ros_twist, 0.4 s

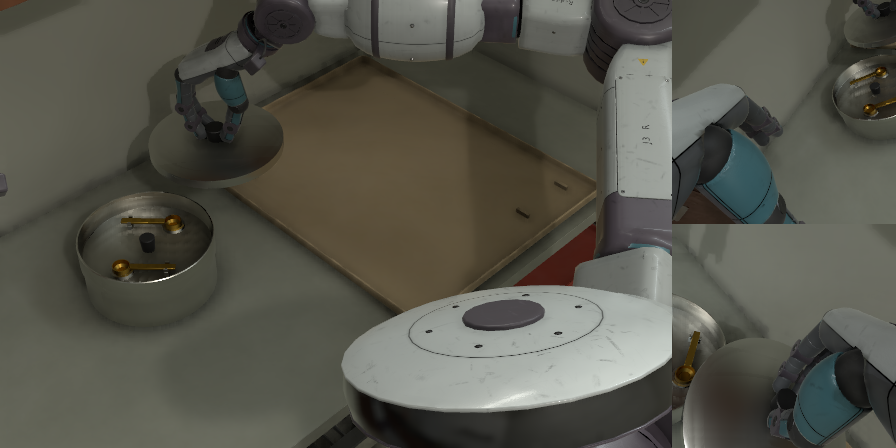R 793 -448 170, 0 0 -100, 99 14 0, 18, tips 22 39 153, 30 78 154, 6 77 154. L 806 6 264, 0 1 -100, -71 70 0, 119, tips 21 14 152, 30 -130 154, 6 -130 154. Base. Camera 23 497 1047, 38 -64 -66, -86 -51 0

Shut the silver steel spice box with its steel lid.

right_twist: {linear: {x: -0.001, y: 0.156, z: 0.000}, angular: {x: 0.00, y: 0.00, z: 0.00}}
right_gripper: {position: 0.004}
right_thumb: {thumb_x: 0.000, thumb_y: 0.000, thumb_z: 0.000}
right_index: {index_x: 0.000, index_y: 0.000, index_z: 0.000}
right_middle: {middle_x: 0.000, middle_y: 0.000, middle_z: 0.000}
left_twist: {linear: {x: 0.000, y: 0.000, z: 0.000}, angular: {x: 0.00, y: 0.00, z: 0.00}}
left_gripper: {position: 0.119}
left_thumb: {thumb_x: 0.000, thumb_y: 0.000, thumb_z: 0.000}
left_index: {index_x: 0.000, index_y: 0.000, index_z: 0.000}
left_middle: {middle_x: 0.000, middle_y: 0.000, middle_z: 0.000}
cmd_vel: {linear: {x: 0.000, y: 0.000}, angular: {z: 0.000}}
